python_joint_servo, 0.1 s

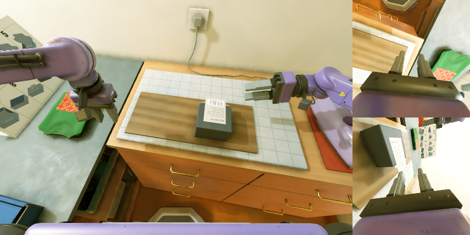R joints 129 73 38 99 16 -71 11, 504 -243 176, 12 94 -30, 3 30 95, 36. L joints 150 50 41 123 -33 -89 79, 409 213 163, 1 0 -100, 1 100 0, 36. Torso joints 705. Base. Head 0 55. Camera 122 0 571, 57 0 -82, 0 -100 0
right.servo_j([2.243, 1.279, 0.669, 1.719, 0.283, -1.241, 0.189])
right.gripper.move(0.036)
left.servo_j([2.617, 0.881, 0.709, 2.150, -0.584, -1.559, 1.371])
left.gripper.move(0.036)
torso.move(0.705)
base.move(0.000, 0.000, 0.000)
head.move(0.001, 0.959)

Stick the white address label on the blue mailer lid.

right.servo_j([1.859, 1.179, 0.775, 1.573, 0.716, -1.330, -0.197])
left.servo_j([2.617, 0.883, 0.708, 2.151, -0.584, -1.561, 1.370])
